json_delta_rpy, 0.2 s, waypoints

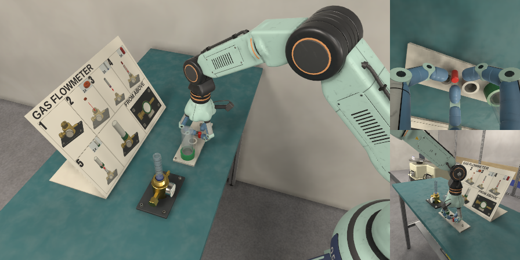R 406 -383 24, 0 0 -100, 48 88 0, 24, tips 0 -20 132, 18 10 133, -17 10 133. Camera 431 303 704, -1 -72 -69, -100 1 0

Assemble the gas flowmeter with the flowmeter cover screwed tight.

{"arm": {"position": {"x": 0.1, "y": 0.0, "z": -5.4}, "rotation": {"roll": -0.1, "pitch": -0.1, "yaw": 0.0}, "thumb": {"thumb_x": 0.0, "thumb_y": -0.3, "thumb_z": -0.2}, "index": {"index_x": -0.1, "index_y": -0.1, "index_z": 0.1}, "middle": {"middle_x": -0.2, "middle_y": 0.2, "middle_z": 0.2}}}
